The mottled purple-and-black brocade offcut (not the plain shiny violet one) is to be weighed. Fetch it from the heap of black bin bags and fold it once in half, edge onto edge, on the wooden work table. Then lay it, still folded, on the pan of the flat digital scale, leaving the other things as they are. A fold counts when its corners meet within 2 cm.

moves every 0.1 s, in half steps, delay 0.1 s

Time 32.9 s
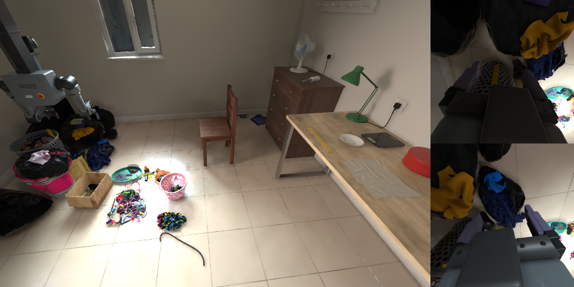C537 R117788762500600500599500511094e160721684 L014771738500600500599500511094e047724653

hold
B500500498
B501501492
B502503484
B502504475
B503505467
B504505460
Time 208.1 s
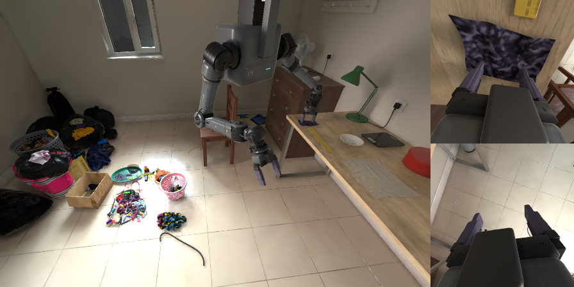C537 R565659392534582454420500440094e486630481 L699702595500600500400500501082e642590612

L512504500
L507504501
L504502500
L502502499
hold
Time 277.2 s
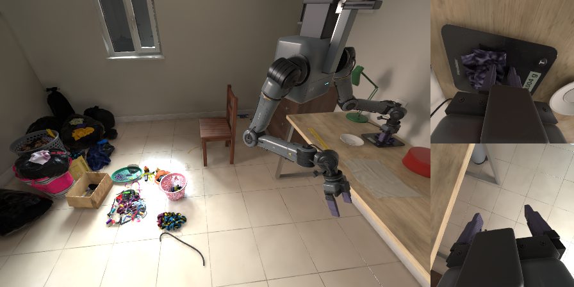C537 R633669361534582454420500441094e554641451 L805697520509600501401509489028e717628532

L505504502500500500488
L510504501
L510502501501500497488
L505502502
L504504500499500498497
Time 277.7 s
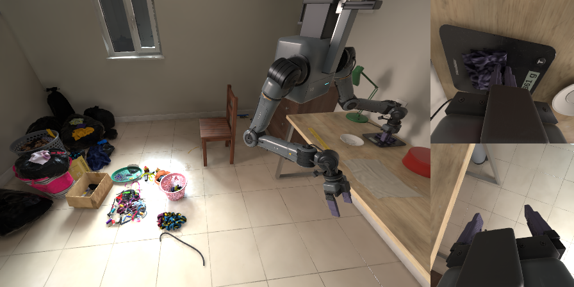C537 R633669361534582454419500441094e554641451 L806698520509600501401510489011e719627532

L507504501
L508506502502500499495
L510504501
L504504500500500500500
L500504500
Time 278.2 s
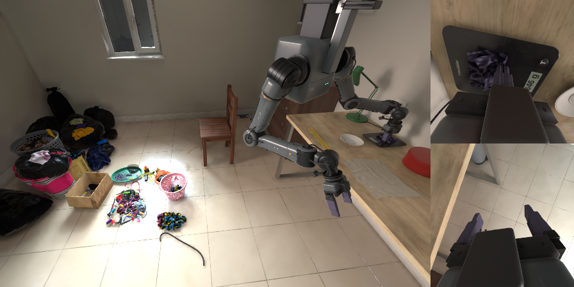C537 R633669361534582454420500441094e554641451 L808698520510599501401510489002e721626532

L498506501
hold
hold
hold
L497494499
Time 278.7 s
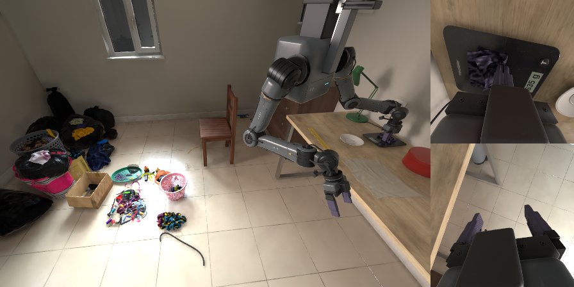C537 R633669361534582454419500441094e554641451 L809698520510599501401510489002e721626532

L497486499
L498472501
L497458502499500503500
L491442505499500507500
L489432509499500510500
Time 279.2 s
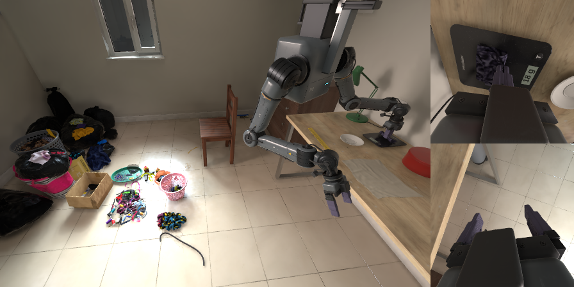C537 R633669361534582454419500441094e554641451 L807688521508600501401508489002e721627528

L487428510499500510500
L487428510500500509500
L486438508500500509500e509494438
L490454506500500509500
L493476504
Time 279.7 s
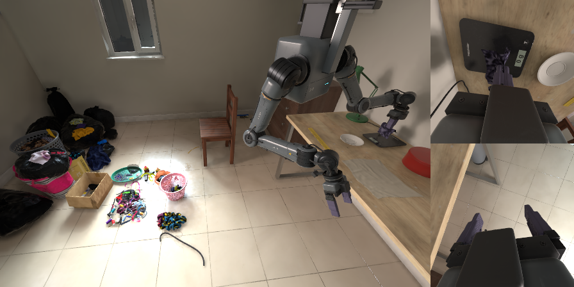C537 R633669361534582454419500441094e554640451 L804671523501600500401501488002e724625513

hold
L498498501
hold
hold
hold
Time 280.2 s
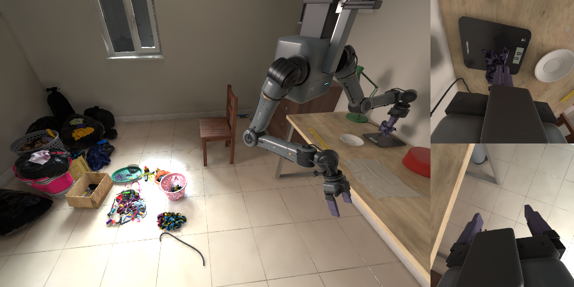C537 R633669361534582454419500441094e554640451 L804670524500600500401500489002e724625512

hold
B497498500
B490494500
B479489500
B469483500
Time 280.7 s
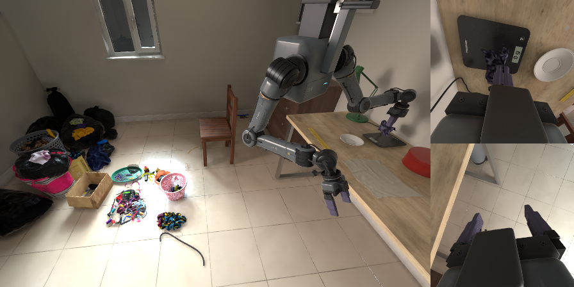C537 R629669363534582454419500441094e549640453 L800669525500600500401500489002e719625514

B460478500
B453474500
B448471500
L498502501 B446469500
B445469500
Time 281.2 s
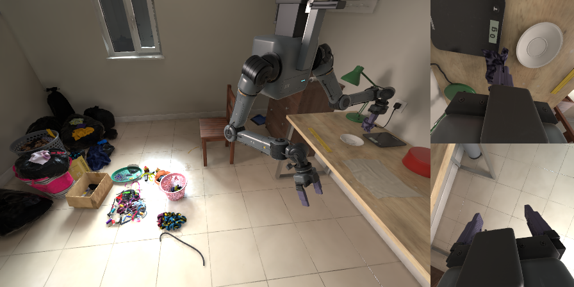C537 R601669375534582454419500441094e522640465 L772670538500600500401500489002e692625526

B445470500
B448471500
B453474500
B460478500
B469482500
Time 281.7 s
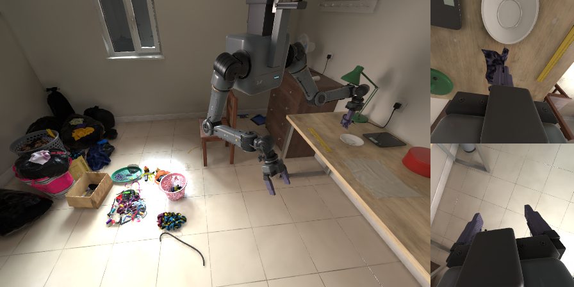C537 R572669389534582454419500441094e493640478 L743670551500600500401500489002e664625539

B478487500
B488493500
hold
hold
hold
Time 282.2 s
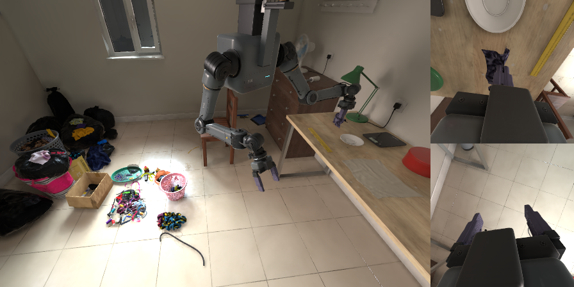C537 R566669391534582454420500441094e487640481 L737670554500600500401500489002e657625542

hold
hold
hold
hold
hold
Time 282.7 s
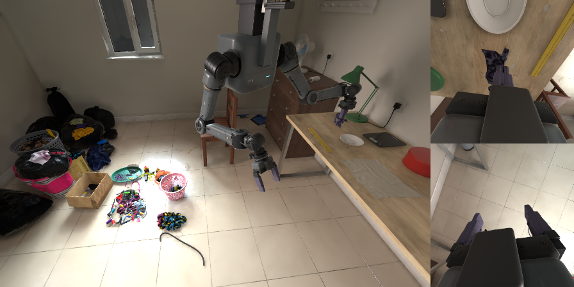C537 R566669391534582454420500441094e487640481 L737670554500600500401500489002e657625542

R500498500 L500498500
R500486500e500486500 L500486500e500486500
R500468500e500468500 L500468500e500468500
R500456500e503458501 L502456499e501458497
R500450500e509460504 L500450500e502456495
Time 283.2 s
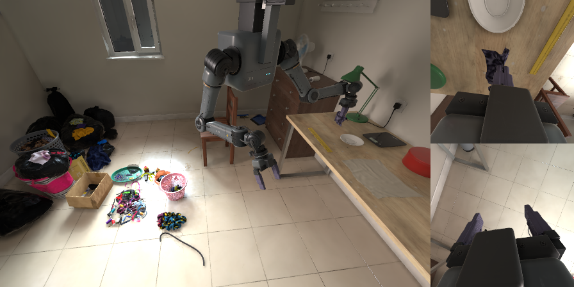C537 R566663391534582454419500441094e487635481 L737663554500600500401500489002e657619542

R500452500e506460503 L500452500e502458495
R500460500e500460500 L500458500e500460500
R500466500e496460497 L500464500e499460503
R500474500e490458494 L500474500e498462508
hold
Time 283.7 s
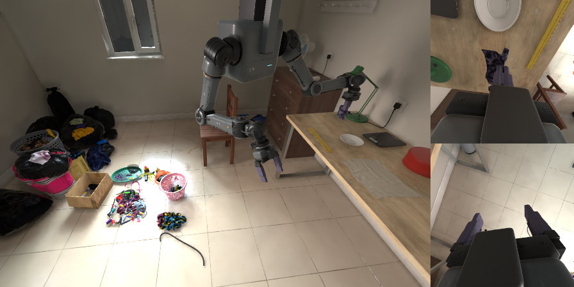C537 R566652391534582454420500441094e487624481 L737652554500600500401500489002e657608542

hold
hold
hold
L500498500
R500498500 L497500502
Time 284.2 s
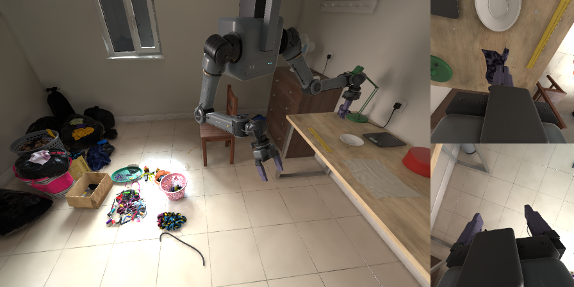C537 R566652391534582454420500441094e487623481 L737652554500600500401500489002e657607542

L482508512499500503500
L463518525498500505500e473518497
L446528535500502509500e460528497
L435534543501502511500e456528499
L432536547499502510500e455528502
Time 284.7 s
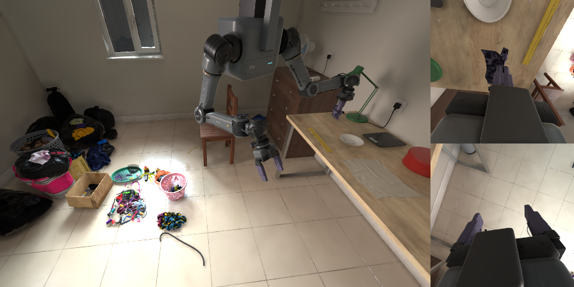C537 R566652391534582454420500441094e487623481 L726658562494600500401494489002e649612542

L432534547499502510500e456524504
L429534546500502512500e456524506
L429534546500500512500e456522511
L432536547499500510500
L432534547499502510500
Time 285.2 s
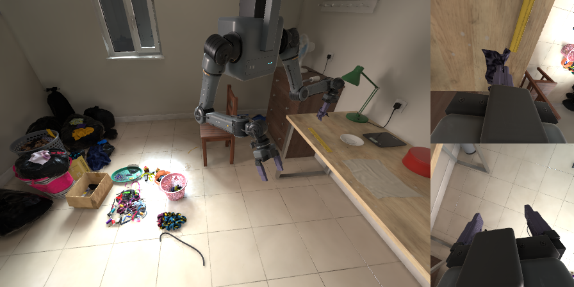C537 R566652391534582454419500441094e487623481 L707668575485599498402485491002e637619543

L432534547500502512500
L433536544500502512500
L441540537500502512500
L451544527500502512500
L468546513499500510500
